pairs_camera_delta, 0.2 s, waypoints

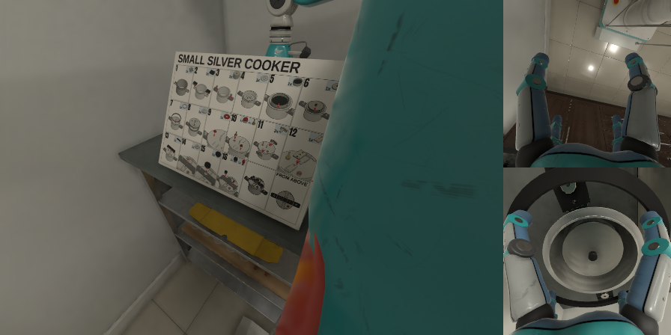R 79 -245 542, 1 79 61, -100 -1 4, 126, tips 0 -88 113, 87 0 114, 0 86 115, -87 0 115. L -343 250 -99, 0 79 61, 87 -31 40, 126, tips 0 73 123, 73 0 123, 0 -73 123, -73 0 123. Base. Head -60 38. Camera 296, 0 -79 -62

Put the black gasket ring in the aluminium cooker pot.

R: position x=+1 y=+0 z=-1 rotation rx=+0.1 ry=-0.1 rz=+0.1 thumb thumb_x=+0 thumb_y=-8 thumb_z=-6 index index_x=+4 index_y=+0 index_z=-3 middle middle_x=+0 middle_y=+8 middle_z=-6 ring ring_x=-6 ring_y=+0 ring_z=-4 | L: position x=+1 y=+0 z=-1 rotation rx=+0.0 ry=+0.0 rz=+0.1 | base forward=+15 left=+0 turn_left=+0.0 | head pan=+0.1 tilt=+0.0
